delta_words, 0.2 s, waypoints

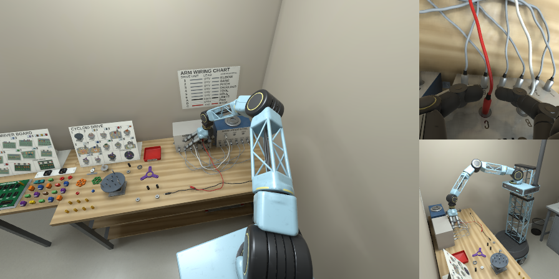R -52 962 909, -17 98 8, -95 -14 -28, 18, tips 0 -22 158, 30 124 157, 0 19 160, -30 124 157. Base. Camera 1074, 0 71 70, 100 0 0

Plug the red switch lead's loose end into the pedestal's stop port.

R up 10 near 4 cw 1 close 1t500500500m500501500r500500500 B500500500
